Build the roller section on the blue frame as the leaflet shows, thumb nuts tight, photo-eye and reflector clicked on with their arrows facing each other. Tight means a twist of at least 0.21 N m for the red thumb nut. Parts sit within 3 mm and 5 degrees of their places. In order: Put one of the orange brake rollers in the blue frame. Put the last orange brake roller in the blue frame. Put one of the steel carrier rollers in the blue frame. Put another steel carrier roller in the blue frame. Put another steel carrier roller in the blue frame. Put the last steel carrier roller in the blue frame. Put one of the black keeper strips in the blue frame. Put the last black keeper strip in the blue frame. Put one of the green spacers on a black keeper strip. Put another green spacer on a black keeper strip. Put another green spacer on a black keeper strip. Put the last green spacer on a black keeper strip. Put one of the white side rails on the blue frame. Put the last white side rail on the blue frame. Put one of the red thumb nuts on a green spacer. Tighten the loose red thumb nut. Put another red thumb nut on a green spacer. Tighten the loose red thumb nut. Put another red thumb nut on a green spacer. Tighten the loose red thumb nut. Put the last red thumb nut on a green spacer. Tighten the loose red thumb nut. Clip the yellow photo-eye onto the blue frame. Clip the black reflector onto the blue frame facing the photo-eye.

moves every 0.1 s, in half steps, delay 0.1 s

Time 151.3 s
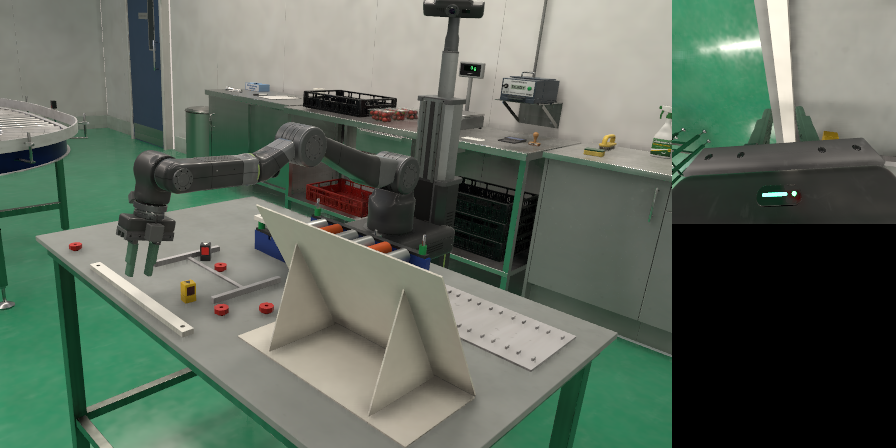C518 R395629534484597484570523568033e479565600

R500512500
hold
hold
hold
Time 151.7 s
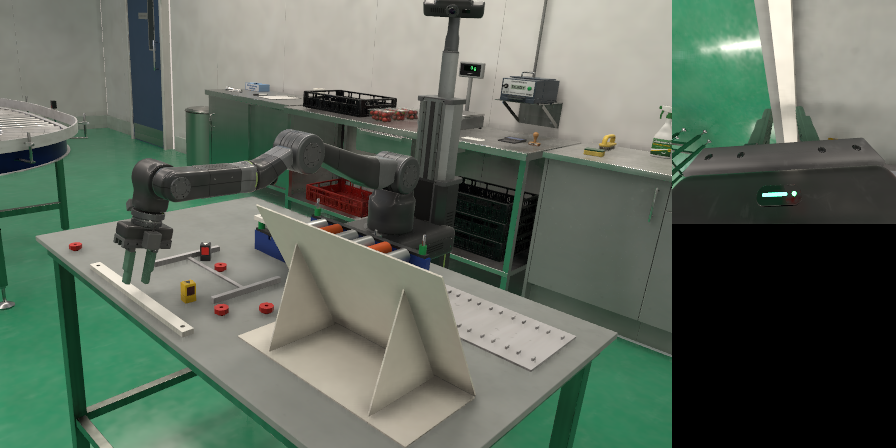C518 R394633534483597483570524567033e478568599

hold
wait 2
R504498504
hold
hold
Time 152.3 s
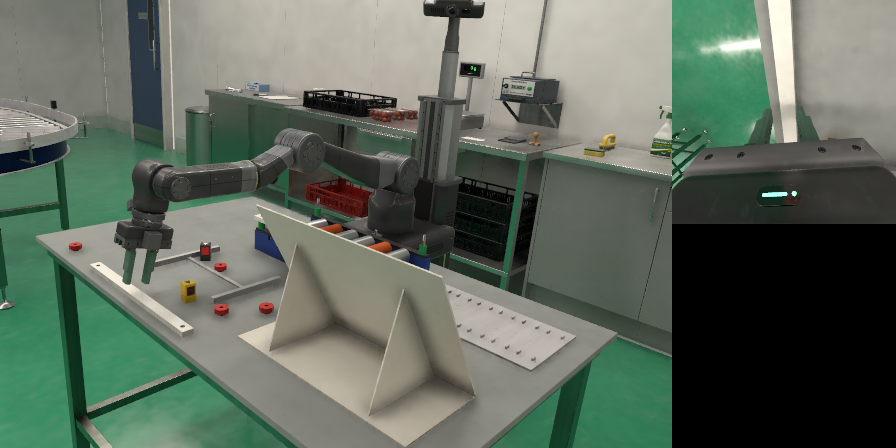C518 R395633534483597483570524567033e479567599

hold
R502516502
R502532502
R502534502
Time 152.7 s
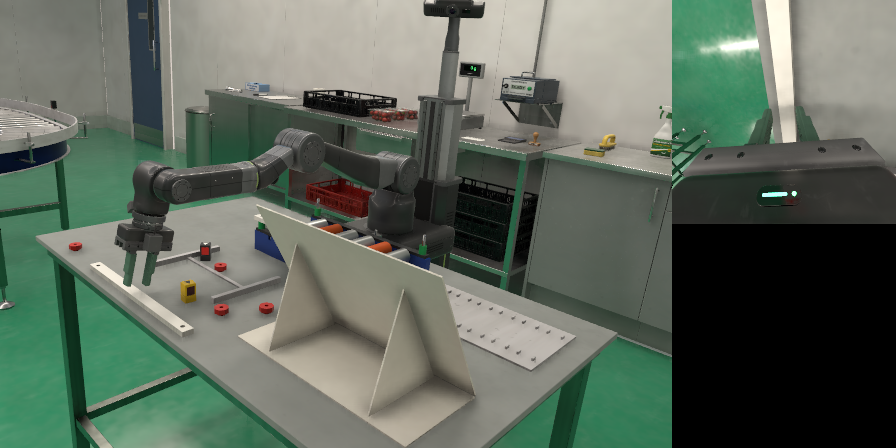C518 R395635534483597483570524567033e479567599

R502526504
R502514504
hold
hold
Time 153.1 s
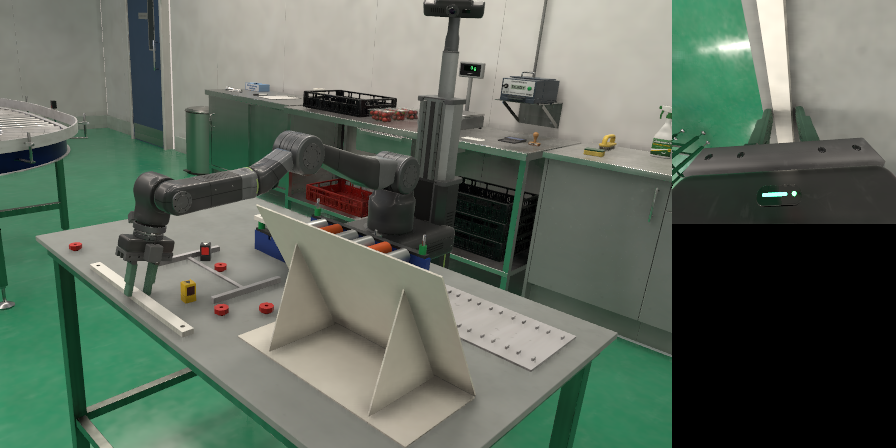C518 R395640534483597483570524567033e478569599

R502500502500500502477
hold
hold
hold
hold
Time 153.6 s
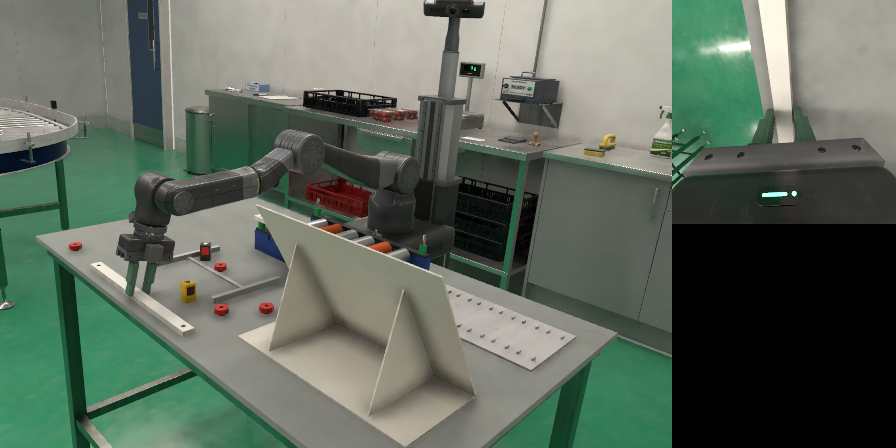C518 R395640534482597483570524567026e479568599

hold
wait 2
R502478502
R506454506
R523426515
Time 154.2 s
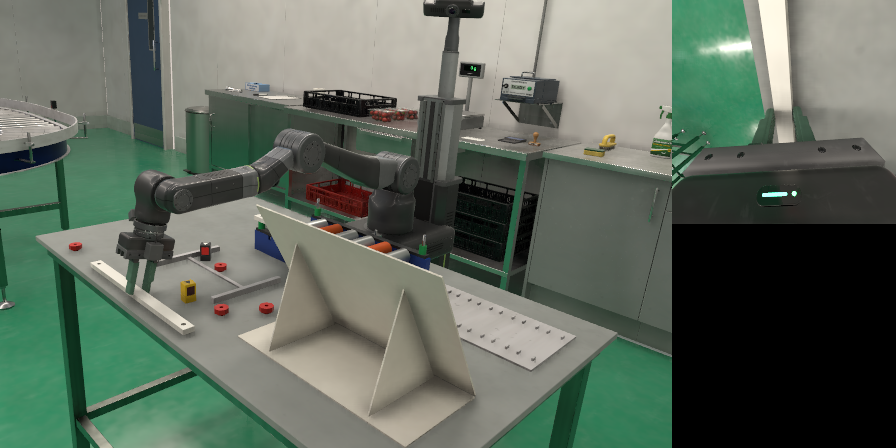C518 R395637534482597484570524567026e479567599

R541414526
R562420539
R578440548
R589458556
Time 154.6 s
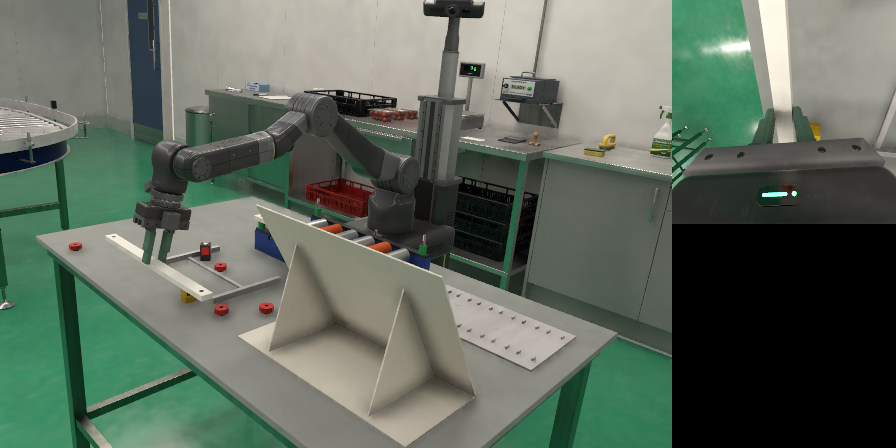C518 R405621541482597483570525567026e485545605

R591472560
R593480560
R593484558
R593484560
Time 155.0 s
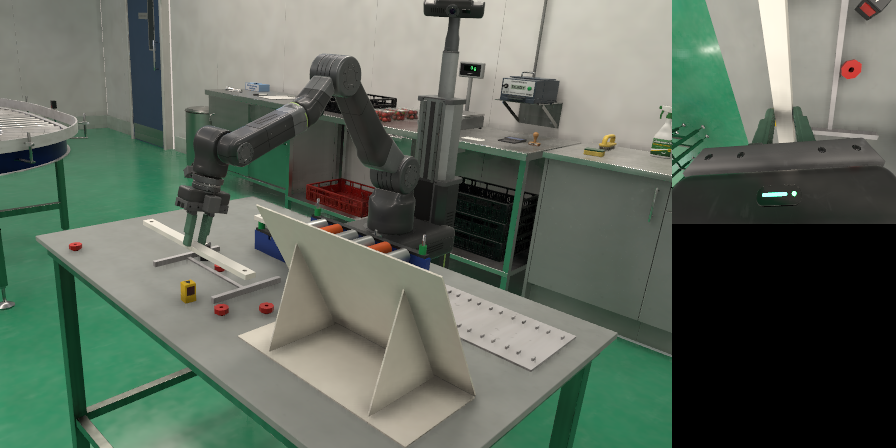C518 R425616553482597483570525567026e499521615

R593484562
R595484560
R593486560
R593486560
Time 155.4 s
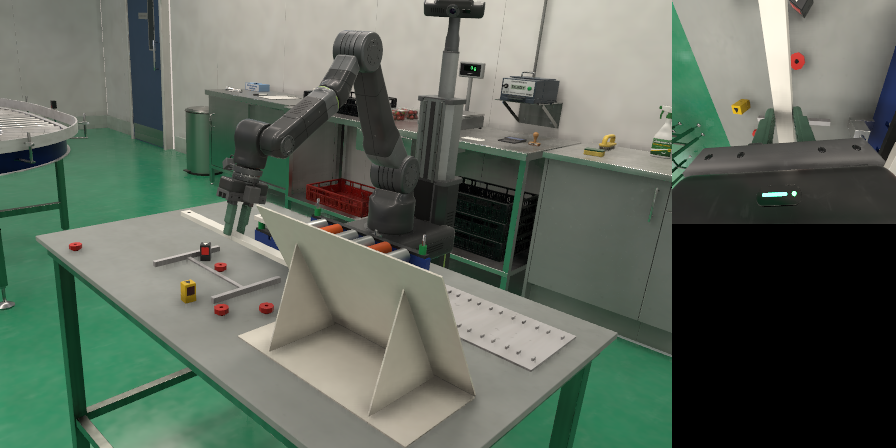C518 R445613566482597483570525567026e512507626

R593484560
R593484560
R593484560
R593484560
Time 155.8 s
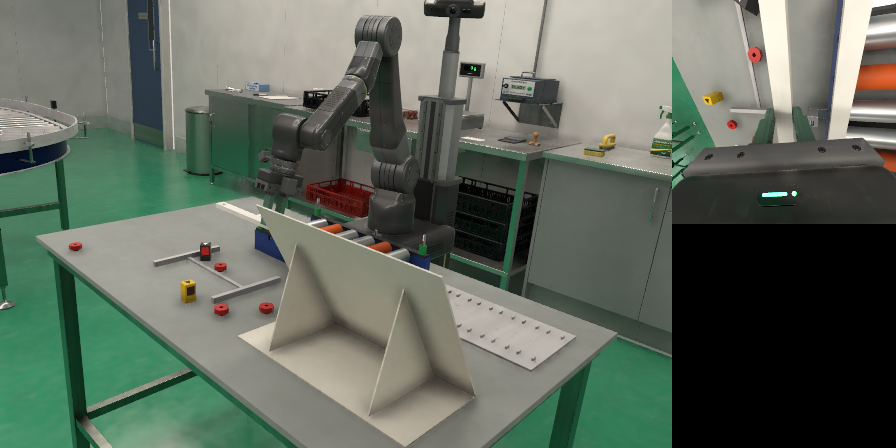C518 R465610579482597483570525567026e526497639

R593484560
R593486560
R593486558
R591484560
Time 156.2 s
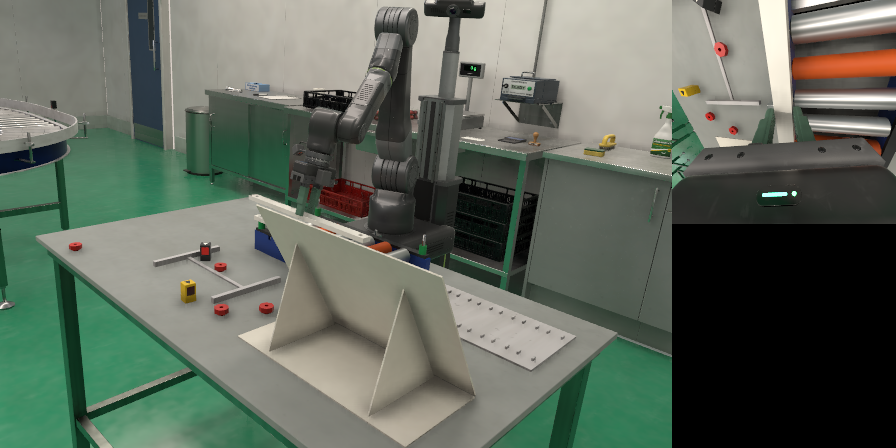C518 R486607592481597483570525567026e539490654

R591484560
R593484560
R593486558
R593486558
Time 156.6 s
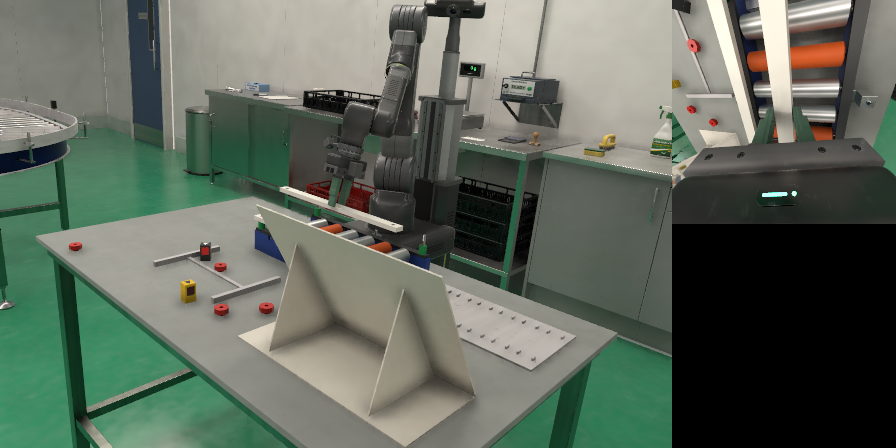C518 R506604605481597483570525567026e549487674

R589490556
R572504547
R552522532
R529532515
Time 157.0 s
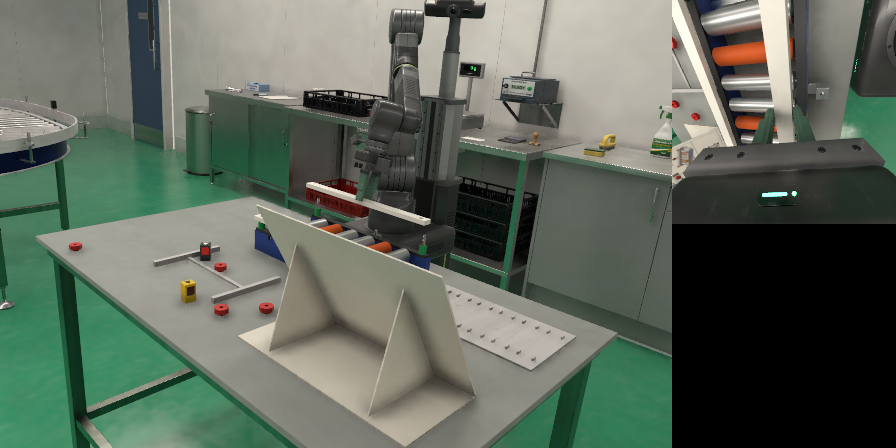C518 R523604617481597483569525567026e550489695

R512532503
R502520500
hold
R500498500
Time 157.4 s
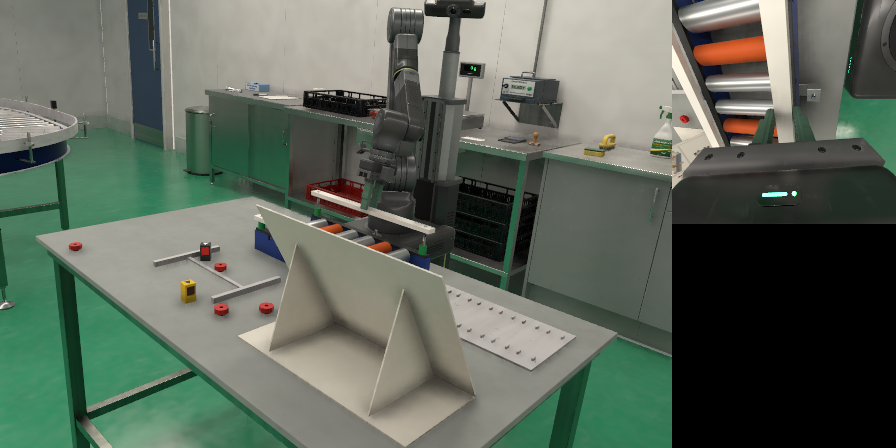C518 R526609618482597484570524567026e549488692

hold
hold
hold
R498500498
R496502496
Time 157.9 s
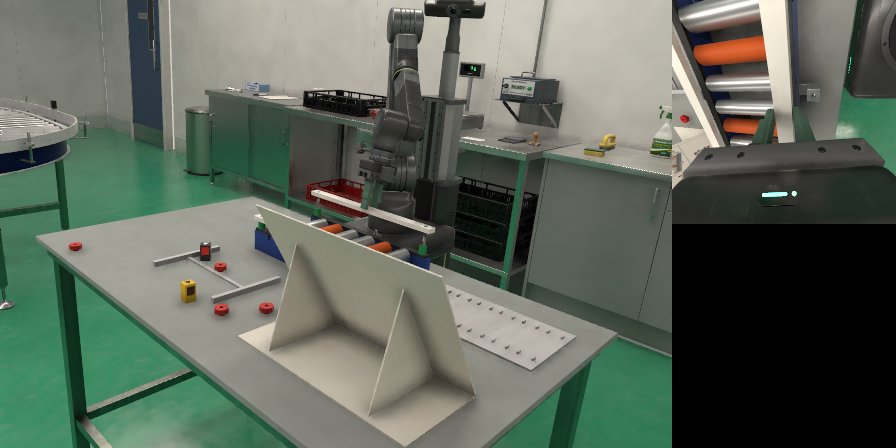C518 R526609618482597483570525567026e549488692

hold
hold
hold
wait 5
R500504498
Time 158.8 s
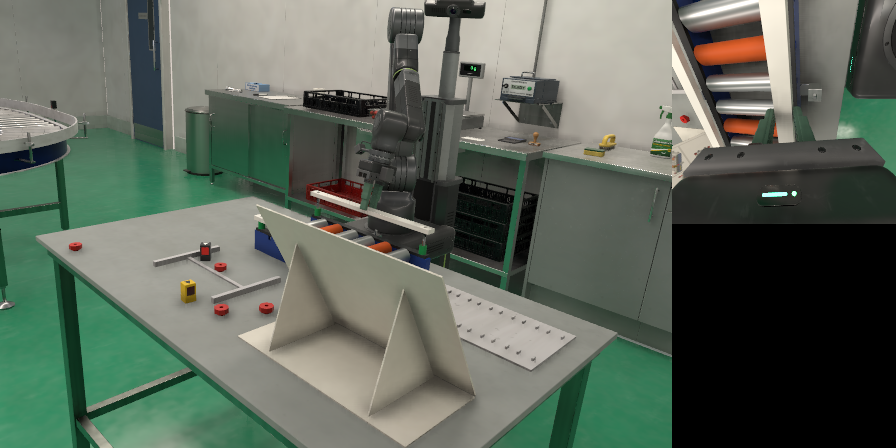C518 R525609617482597483570525567026e549488691

R500510498
R500512498
R500512500
R500514500
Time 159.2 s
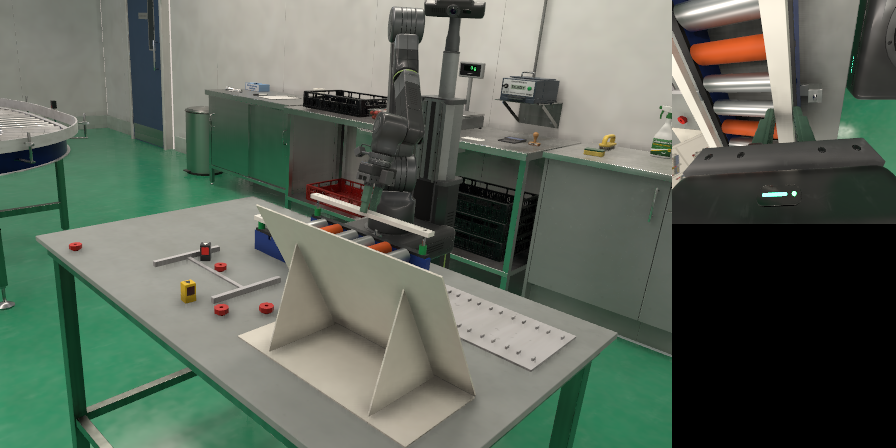C518 R525612617482597483570524567026e549488688

R500518500
R500520500
R500518500
R500518500
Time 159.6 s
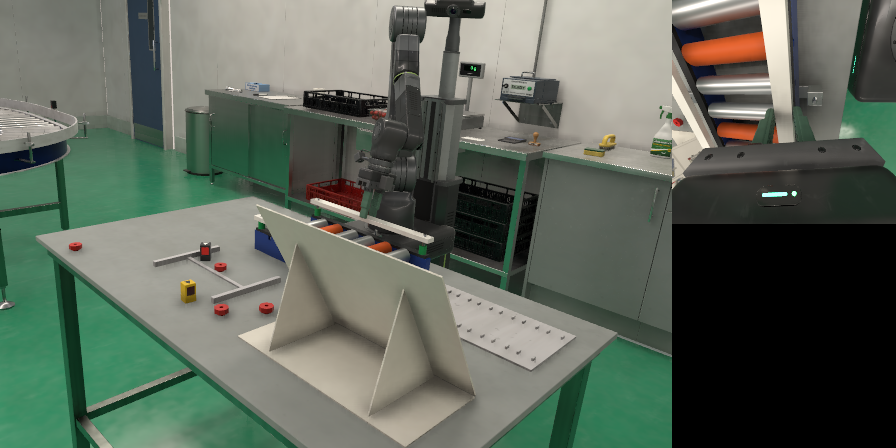C518 R526616617482597484570524567026e549487683

R500516500
hold
R498502500
hold
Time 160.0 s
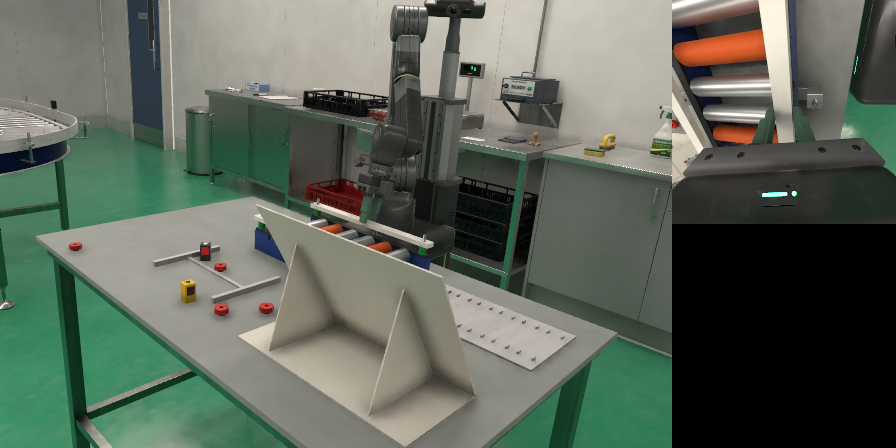C518 R525618617482597483570524567026e550487678

hold
R500500500500500500516
hold
hold
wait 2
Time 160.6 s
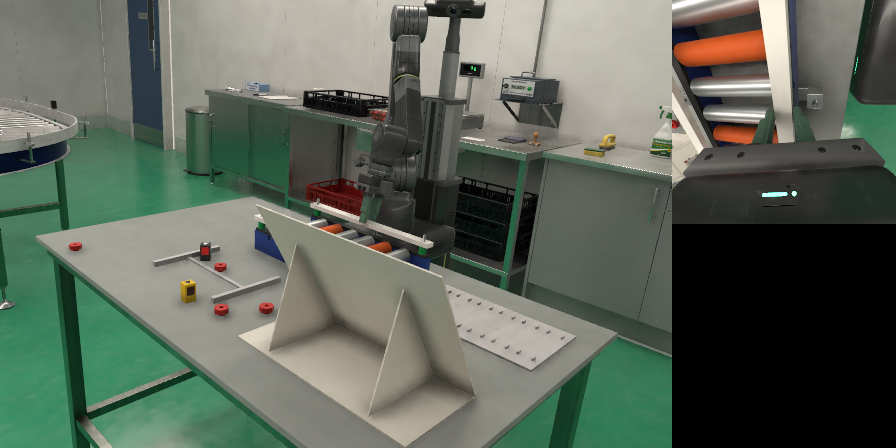C518 R526618617482597483570524567029e550487678

hold
R500498500
R498484500
R496468498
R485454489504500496500
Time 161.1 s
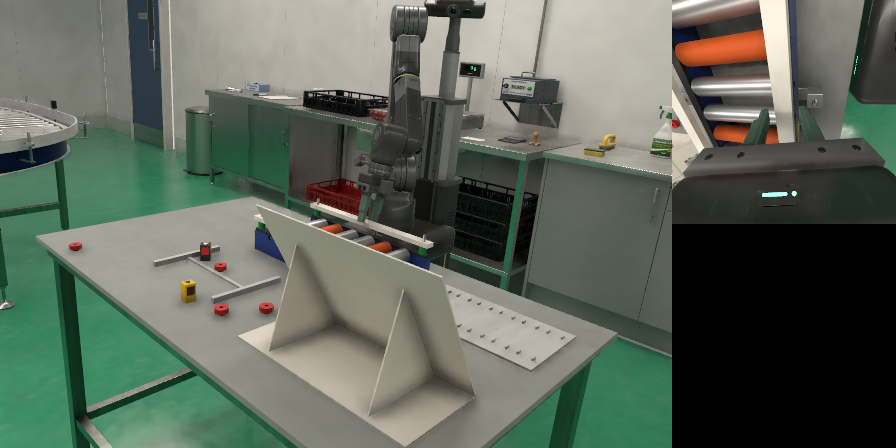C518 R525617617482597483570525568042e549487680

R473448473508500492500
R458452458513500487500
R445460447517500483500
R443470445517500483500
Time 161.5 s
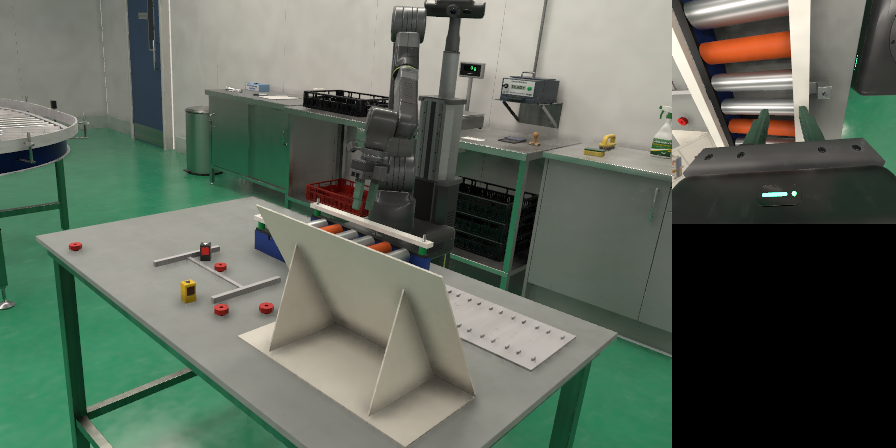C518 R520607612488599489571517569042e550487683

R450480452513500485500
R464494468510500490500
R481506483506500496500
R494508494
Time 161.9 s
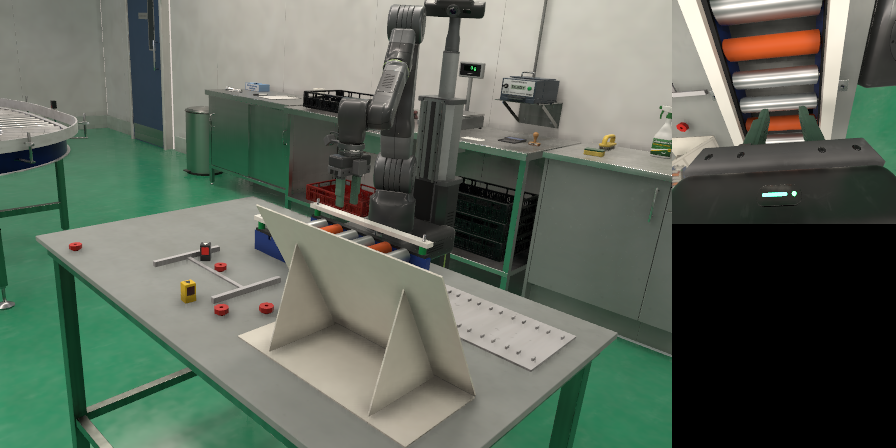C518 R509602601499600499572501570042e547488666

R498502500500500500500
R500500502
hold
hold
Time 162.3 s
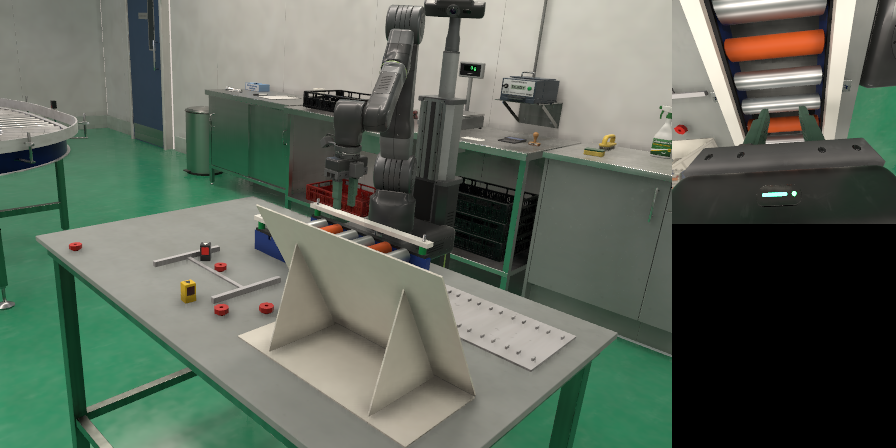C518 R509603600500600500572500570042e546488663

hold
hold
R500498504
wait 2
R500500500
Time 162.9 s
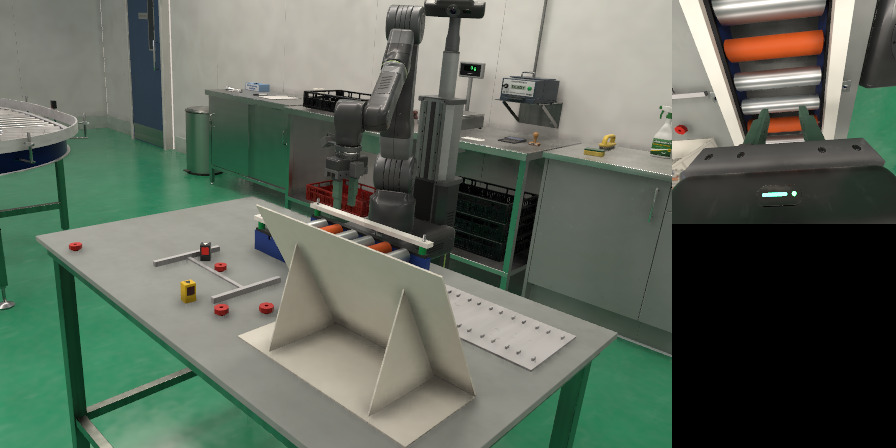C518 R509603601500600500572500570042e546488664

hold
B500496500
B500485500
B499470500
B499456500
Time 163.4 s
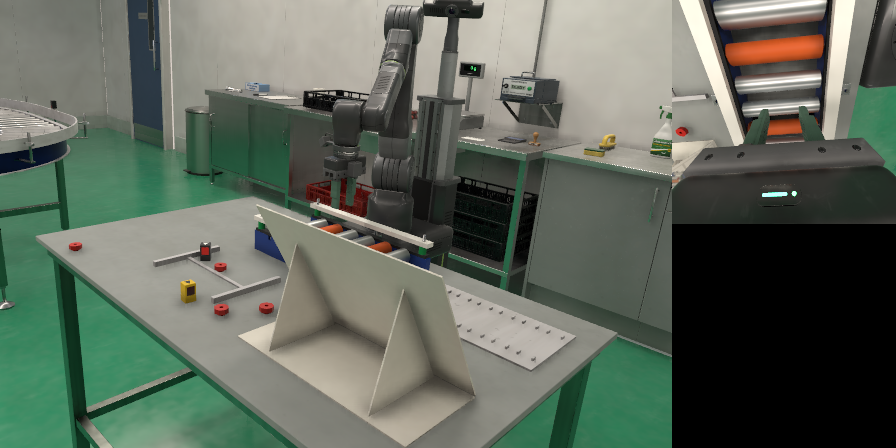C518 R506603603500600500572500570042e544488666

B499448500
B499445500
B499449499
B499458499
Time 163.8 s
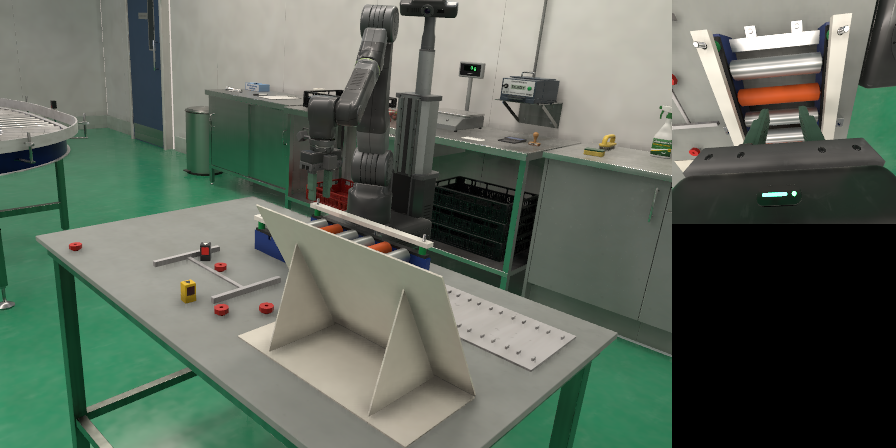C518 R490603621500600500572500570042e529488681

B500471500
B500486500
hold
hold
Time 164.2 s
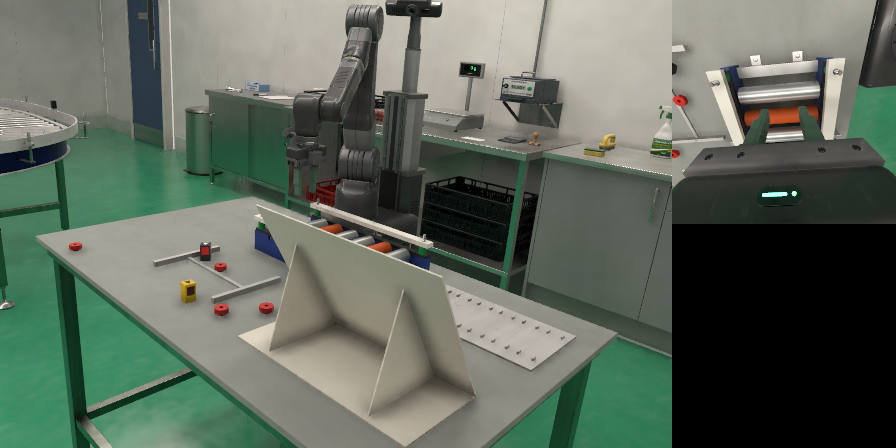C518 R482603628500600500572500570042e520488691

hold
hold
R496488498500498500500
R492480492500494500500
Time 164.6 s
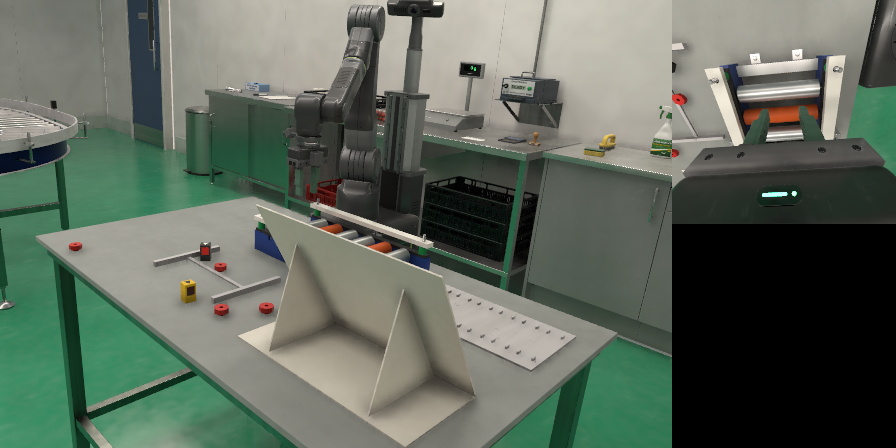C518 R483603628500600500572500570042e520488691

R473490475500486500500
R454506456500476500500
R439518439500470500500
R433524431500464500500
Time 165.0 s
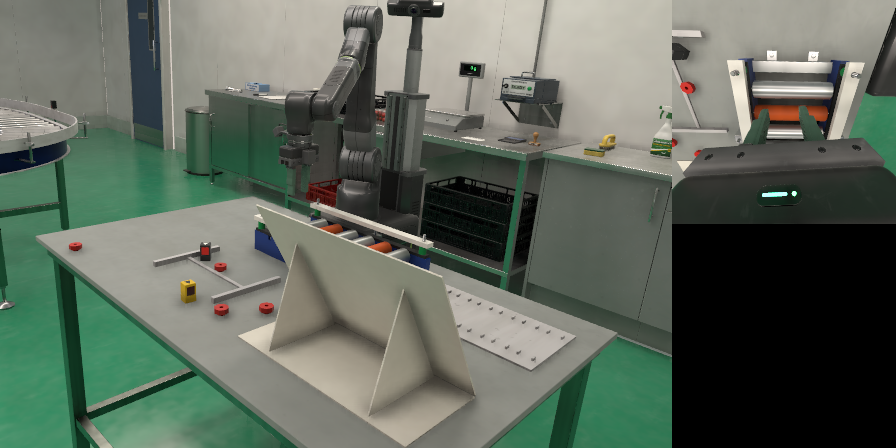C518 R476602621500600500562500579042e518489685

R431528429500462500500
R431528431498462500500
R431528431498464500500
R431526431498464502500
